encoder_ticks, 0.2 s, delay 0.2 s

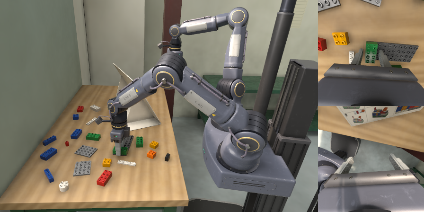R joints -35 1 -49 99 -20 76 -38, 367 -368 1076, 0 0 -100, 48 -88 1, 110. L joints -12 58 0 78 -26 51 31, 555 85 824, 0 0 -100, 3 -100 0, 46. Torso joints 505. Base. Camera 295 872 1439, 10 -90 -43, -99 -14 4
1653,2059,1495,3175,1826,2909,1613,110,1912,2712,2052,2933,1755,2630,2405,46,505,0,0,2048

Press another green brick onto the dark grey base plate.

1653,2059,1495,3176,1826,2909,1614,110,1905,2683,2057,2934,1762,2659,2401,46,505,0,0,2048
